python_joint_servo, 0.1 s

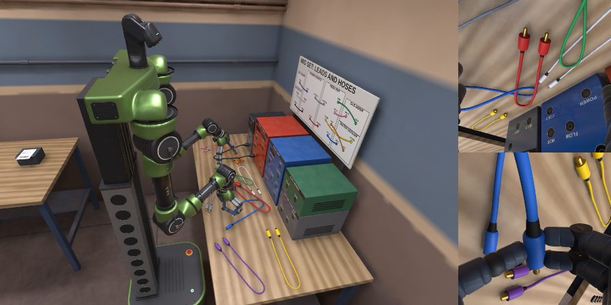R joints -36 -6 110 1 -110 79, 404 -92 89, 40 -48 -78, 61 -50 61, 11, tips 0 -14 128, 12 14 130, -12 14 130. L joints 16 -15 136 3 -76 -152, 429 262 201, 22 -31 -93, 82 58 0, 126, tips 0 75 146, 12 -74 147, -12 -74 147. Torso joints 677. Base. Camera 154 -920 1061, 19 80 -56, 98 -20 4
right.servo_j([-0.623, -0.100, 1.916, 0.017, -1.915, 1.385])
right.gripper.move(0.011)
right.move_thumb(0.000, -0.014, 0.128)
right.move_index(0.012, 0.014, 0.130)
right.move_middle(-0.012, 0.014, 0.130)
left.servo_j([0.274, -0.268, 2.373, 0.058, -1.325, -2.651])
left.gripper.move(0.126)
left.move_thumb(0.000, 0.075, 0.146)
left.move_index(0.012, -0.074, 0.147)
left.move_middle(-0.012, -0.074, 0.147)
torso.move(0.677)
base.move(0.000, 0.000, 0.000)

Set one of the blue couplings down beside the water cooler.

right.servo_j([-0.659, -0.118, 1.924, -0.141, -1.858, 1.274])
right.gripper.move(0.000)
right.move_thumb(0.000, -0.001, 0.120)
right.move_index(0.012, 0.001, 0.122)
right.move_middle(-0.012, 0.001, 0.122)
